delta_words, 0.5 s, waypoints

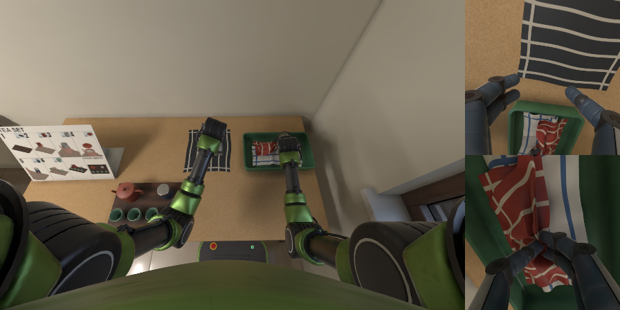R 246 834 491, 4 98 18, -21 18 -96, 0, tips 0 -6 146, 12 4 147, -12 4 147. L -68 742 458, 1 100 0, -8 0 100, 61, tips 0 40 146, 12 -38 146, -12 -38 146. Base. Camera 1655, 0 88 48, 100 0 0

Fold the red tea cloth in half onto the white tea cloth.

R down 18 near 14 tipnear 2 open 1t500532478i500476486m500475486 L left 1 near 1 open 1t500500500i500500500m500500500 B500500500
